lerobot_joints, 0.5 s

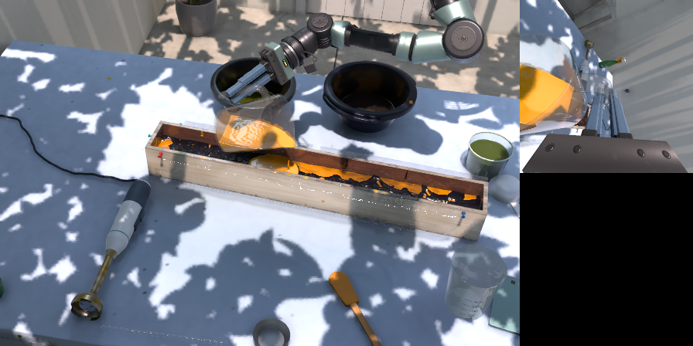R joints -44 58 130 132 31 -59 28, 378 -304 256, 69 -66 -30, -4 -45 89, 10. Torso joints 682. Camera 1489 -66 1143, -70 -11 -70, -17 98 1
{"j1.pos": -43.6, "j2.pos": 58.3, "j3.pos": 130.1, "j4.pos": 132.4, "j5.pos": 30.6, "j6.pos": -58.8, "j7.pos": 27.7, "grip.pos": 12, "t1.pos": 681.8}

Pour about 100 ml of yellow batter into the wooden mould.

{"j1.pos": -44.8, "j2.pos": 59.2, "j3.pos": 130.9, "j4.pos": 133.0, "j5.pos": 30.9, "j6.pos": -58.3, "j7.pos": 27.3, "grip.pos": 0, "t1.pos": 682.0}
